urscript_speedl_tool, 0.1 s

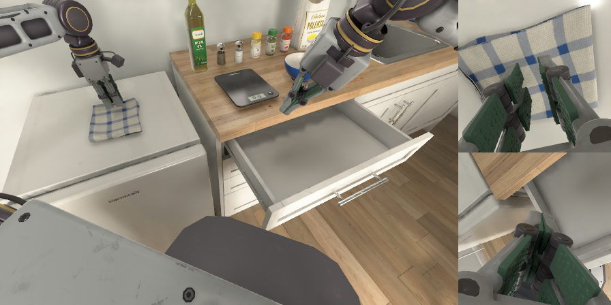R 130 244 350, -32 91 27, 84 41 -37, 0. L -381 374 546, 0 100 1, 36 0 -93, 20. Camera 554, 0 76 65, 100 0 0

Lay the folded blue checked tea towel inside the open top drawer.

speedl(in_tool([0.000, 0.000, 0.000, 0.00, 0.00, 0.00]), a=5) # right
rq_move(254) # right
speedl(in_tool([-0.020, 0.055, 0.002, 0.00, 0.00, 0.00]), a=5) # left
rq_move(208) # left
